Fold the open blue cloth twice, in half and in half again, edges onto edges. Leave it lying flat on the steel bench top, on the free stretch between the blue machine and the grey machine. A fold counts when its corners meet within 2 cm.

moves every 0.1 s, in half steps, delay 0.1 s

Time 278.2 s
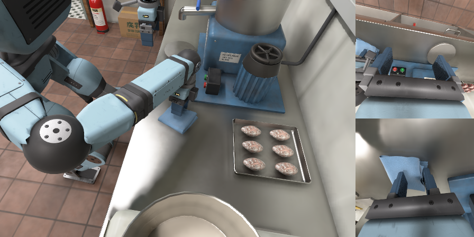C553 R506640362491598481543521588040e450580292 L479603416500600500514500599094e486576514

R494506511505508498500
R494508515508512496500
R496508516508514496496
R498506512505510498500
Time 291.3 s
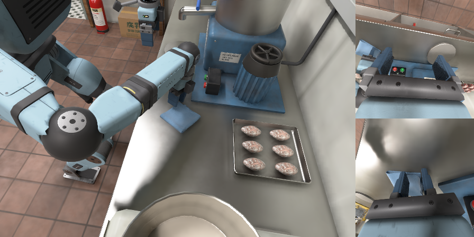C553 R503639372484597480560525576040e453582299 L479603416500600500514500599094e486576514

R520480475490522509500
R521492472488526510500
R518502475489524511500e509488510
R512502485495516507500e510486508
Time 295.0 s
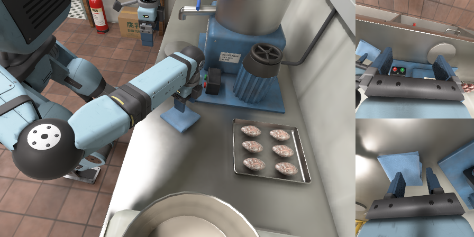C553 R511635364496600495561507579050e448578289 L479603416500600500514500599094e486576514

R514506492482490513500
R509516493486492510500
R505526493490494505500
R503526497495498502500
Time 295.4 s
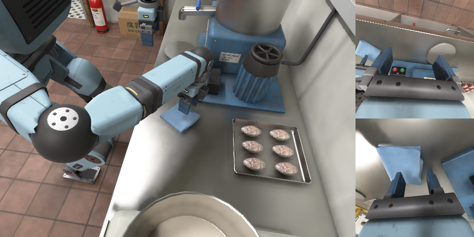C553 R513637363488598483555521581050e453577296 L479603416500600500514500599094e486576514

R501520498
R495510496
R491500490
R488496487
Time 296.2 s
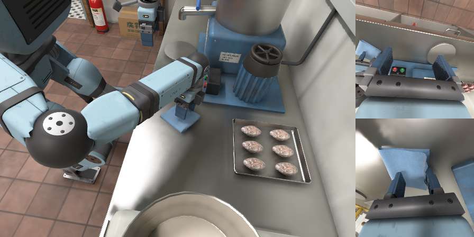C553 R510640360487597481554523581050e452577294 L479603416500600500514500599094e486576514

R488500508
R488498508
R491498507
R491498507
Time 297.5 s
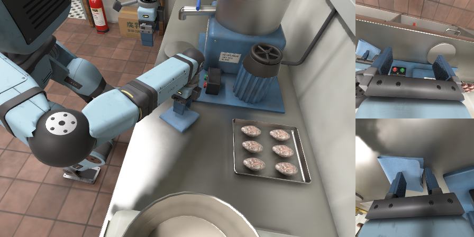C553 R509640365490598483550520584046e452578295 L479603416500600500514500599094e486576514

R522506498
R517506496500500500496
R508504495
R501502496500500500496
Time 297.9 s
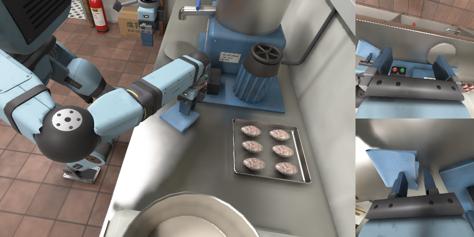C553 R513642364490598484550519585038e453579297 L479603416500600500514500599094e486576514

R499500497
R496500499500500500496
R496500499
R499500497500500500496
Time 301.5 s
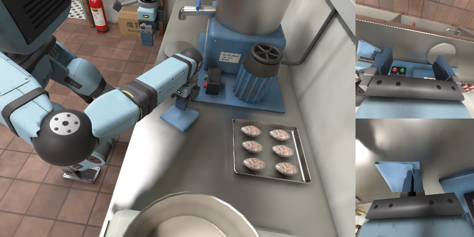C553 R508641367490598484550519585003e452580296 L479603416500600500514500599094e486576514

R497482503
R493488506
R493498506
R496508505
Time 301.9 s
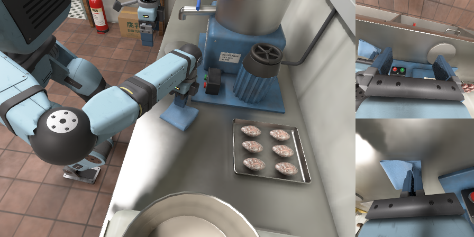C553 R506638368490598484550519585003e453578295 L479603416500600500514500599094e486576514

R497516503
R499516502
R500510500
R500504500
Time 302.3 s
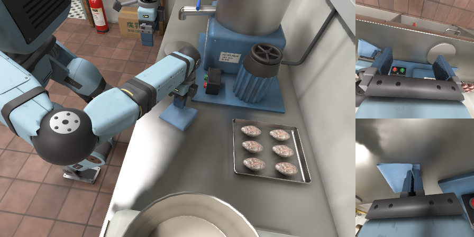C553 R506641368490598484550519585003e453579296 L479603416500600500514500599094e486576514

hold
R500500500500502500500
hold
hold
R499502502
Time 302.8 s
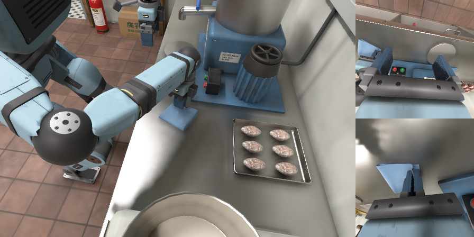C553 R506641368490598484551519584003e452579296 L479603416500600500514500599094e486576514

R499502504498498499515
R500500506
R504498508500500500527
R506498507
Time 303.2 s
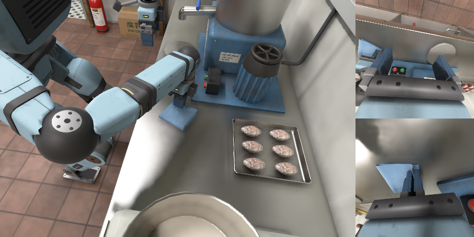C553 R506641369490598483550519584003e453579296 L479603416500600500514500599094e486576514

R506496507
R504496506
hold
hold
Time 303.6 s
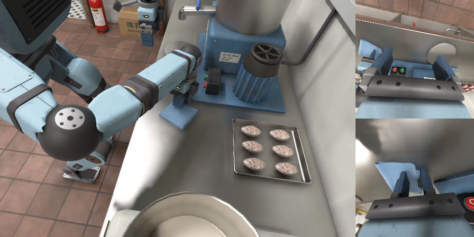C553 R507641371490598483550519584030e454579298 L479603416500600500514500599094e486576514

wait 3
R498478499503500499500
R498458495506502496500
R496456483514508492500
R491468473519512488500
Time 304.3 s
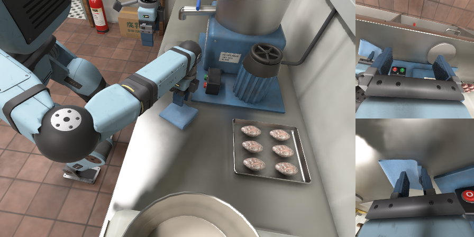C553 R507636370492599486551517584030e453578296 L479603416500600500514500599094e486576514

R490478471520512486500
R491484473520510486500e459496449
R492490480515508489500
R495494485511506493500
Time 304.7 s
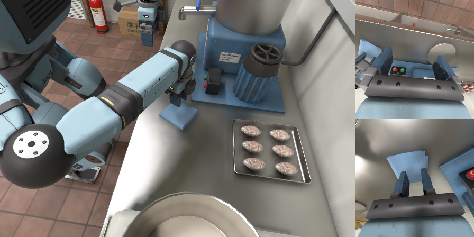C553 R505630364501600501559499581030e445577284 L479603416500600500514500599094e486576514

hold
R499500497
R500500500501500498500
hold
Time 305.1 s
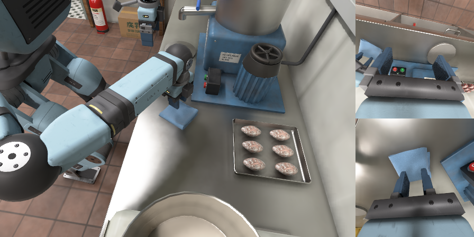C553 R504630362504600506561493579030e441577280 L479603416500600500514500599094e486576514

hold
R486486491497500501530
R470468482497500503500
R457450473497500503500
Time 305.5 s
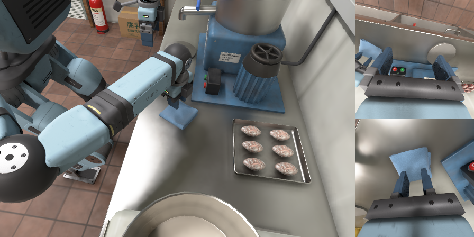C553 R503628362504600505561493579030e440577279 L479603416500600500514500599094e486576514

R446442467497500503500
R442438466497500503500
R442438466496500505500
R448442468496500505500e468466467
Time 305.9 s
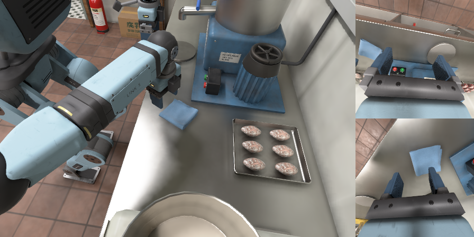C553 R492616355503600503561496579060e434571271 L479603416500600500514500599094e486576514

R455450472496502505500e471468470
R463462478
R474472484
R486486493
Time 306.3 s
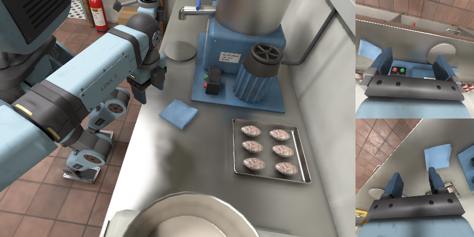C553 R482605349500600500562499579060e427565265 L479603416500600500514500599094e486576514

hold
hold
hold
hold
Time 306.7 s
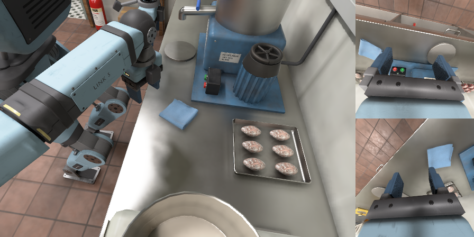C553 R480603348500600500562500579060e426564264 L479603416500600500514500599094e486576514

R500498500
hold
hold
hold
hold
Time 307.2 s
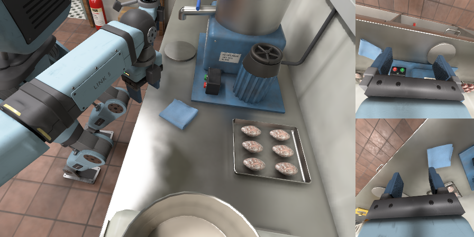C553 R480603348500600500562500579060e426564264 L479603416500600500514500599094e486576514

hold
hold
hold
hold
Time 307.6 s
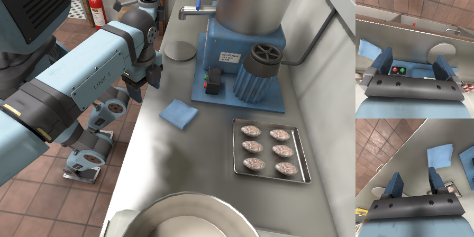C553 R480603348500600500562500579060e426564264 L479603416500600500514500599094e486576514

hold
hold
hold
hold
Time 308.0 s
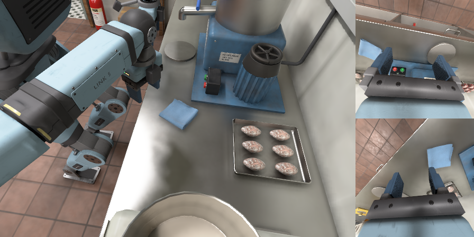C553 R480603348500600500562500579060e426564264 L479603416500600500514500599094e486576514

done
